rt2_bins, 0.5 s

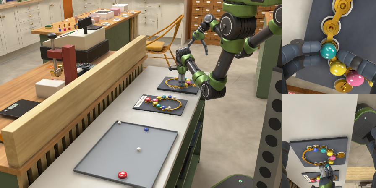R 700 -231 992, -14 22 -97, -84 -54 0, 126, tips 0 -75 146, 12 74 147, -12 74 147. L 563 50 852, -5 5 -100, 74 -67 -7, 23, tips 0 21 130, 12 -20 131, -12 -20 130. Base. Camera -712 1380 1608, 72 -57 -41, -62 -79 0

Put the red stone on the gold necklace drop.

0 128 128 128 128 128 128 0 128 128 128 128 128 128 128 128 128 128 128 145 128 128 128 180 128 132 128 128 124 128 128 124 128 128 128 128
